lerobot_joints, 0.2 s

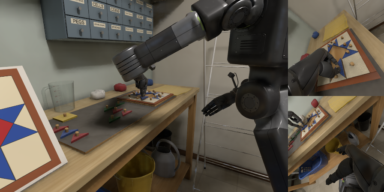R joints -16 26 -28 118 43 -45 57, 255 -8 -9, -21 87 -45, 91 0 -42, 96, tips 15 -12 123, 21 106 124, 4 106 125, -13 107 122, -28 104 102. L joints 38 52 -45 89 77 -55 -26, 497 281 54, 0 0 -100, -70 71 0, 0, tips 16 -36 124, 16 -58 126, 7 -44 68, -10 -41 61, -21 -40 55. Torso joints 396. Base. Camera -390 665 305, 88 -39 -26, -41 -91 -1
{"right_j1.pos": -15.9, "right_j2.pos": 25.6, "right_j3.pos": -28.1, "right_j4.pos": 117.7, "right_j5.pos": 42.7, "right_j6.pos": -45.5, "right_j7.pos": 57.2, "right_grip.pos": 100, "right_thumb_x.pos": 14.9, "right_thumb_y.pos": -12.0, "right_thumb_z.pos": 123.1, "right_index_x.pos": 21.1, "right_index_y.pos": 105.7, "right_index_z.pos": 124.2, "right_middle_x.pos": 3.9, "right_middle_y.pos": 106.2, "right_middle_z.pos": 125.3, "right_ring_x.pos": -12.6, "right_ring_y.pos": 106.7, "right_ring_z.pos": 121.6, "right_little_x.pos": -28.2, "right_little_y.pos": 104.4, "right_little_z.pos": 102.2, "left_j1.pos": 38.0, "left_j2.pos": 52.4, "left_j3.pos": -44.6, "left_j4.pos": 88.8, "left_j5.pos": 76.5, "left_j6.pos": -55.1, "left_j7.pos": -26.0, "left_grip.pos": 0, "left_thumb_x.pos": 15.9, "left_thumb_y.pos": -35.7, "left_thumb_z.pos": 124.3, "left_index_x.pos": 15.9, "left_index_y.pos": -58.4, "left_index_z.pos": 125.9, "left_middle_x.pos": 6.6, "left_middle_y.pos": -43.9, "left_middle_z.pos": 68.2, "left_ring_x.pos": -10.0, "left_ring_y.pos": -41.4, "left_ring_z.pos": 60.9, "left_little_x.pos": -21.4, "left_little_y.pos": -40.1, "left_little_z.pos": 55.2, "t1.pos": 396.3, "forward.pos": 0.0, "left.pos": 0.0, "turn_left.pos": 0.0}

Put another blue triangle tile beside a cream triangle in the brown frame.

{"right_j1.pos": -15.9, "right_j2.pos": 25.6, "right_j3.pos": -28.1, "right_j4.pos": 117.7, "right_j5.pos": 42.7, "right_j6.pos": -45.5, "right_j7.pos": 57.2, "right_grip.pos": 100, "right_thumb_x.pos": 14.9, "right_thumb_y.pos": -11.9, "right_thumb_z.pos": 123.1, "right_index_x.pos": 21.1, "right_index_y.pos": 105.6, "right_index_z.pos": 124.2, "right_middle_x.pos": 3.9, "right_middle_y.pos": 106.2, "right_middle_z.pos": 125.3, "right_ring_x.pos": -12.6, "right_ring_y.pos": 106.7, "right_ring_z.pos": 121.6, "right_little_x.pos": -28.2, "right_little_y.pos": 104.3, "right_little_z.pos": 102.2, "left_j1.pos": 37.6, "left_j2.pos": 52.0, "left_j3.pos": -44.7, "left_j4.pos": 88.1, "left_j5.pos": 76.4, "left_j6.pos": -54.5, "left_j7.pos": -26.6, "left_grip.pos": 0, "left_thumb_x.pos": 16.7, "left_thumb_y.pos": -40.8, "left_thumb_z.pos": 122.9, "left_index_x.pos": 16.7, "left_index_y.pos": -53.2, "left_index_z.pos": 124.5, "left_middle_x.pos": 6.5, "left_middle_y.pos": -43.8, "left_middle_z.pos": 68.8, "left_ring_x.pos": -10.1, "left_ring_y.pos": -41.6, "left_ring_z.pos": 60.7, "left_little_x.pos": -21.1, "left_little_y.pos": -40.1, "left_little_z.pos": 55.2, "t1.pos": 396.3, "forward.pos": 0.0, "left.pos": -0.1, "turn_left.pos": 0.0}
